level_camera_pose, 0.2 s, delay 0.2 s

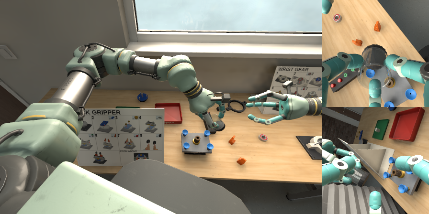R 357 379 329, -89 35 30, 30 93 -19, 60, tips 0 -38 146, 33 19 147, -33 19 146. L 202 395 279, 62 76 -20, -18 -11 -98, 36, tips 0 24 146, 22 -14 146, -23 -14 146. Base. Head 21 49. Camera 1519, 0 75 66, 100 0 0
R589595332411535530530593481060t500500500i500500500m500500500 L551599320562576480482489402036t500500500i500500500m500500500 B500500500 E500500

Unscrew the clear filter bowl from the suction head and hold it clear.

R585592334406501533498600491060t500501500i500499500 L557588334578556472473489404021t500484493i481511491m520514490
